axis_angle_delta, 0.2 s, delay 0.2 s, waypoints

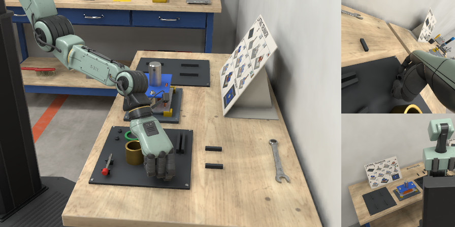R 778 -144 856, 3 -3 -100, 85 -52 4, 15, tips 22 32 128, 23 80 130, 8 52 90, -13 48 80. Base. Camera 1238 -874 1512, -45 76 -47, 86 51 1

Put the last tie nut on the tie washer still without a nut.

position: 0.1 0.0 0.0; rotation: 0.89 -0.45 0.04 0.5; gripper: 0.6; thumb: 0.0 0.5 0.0; index: 0.0 -0.8 0.0; middle: 0.0 0.0 0.0; ring: 0.0 0.0 0.0
base: 0.0 0.0 0.0
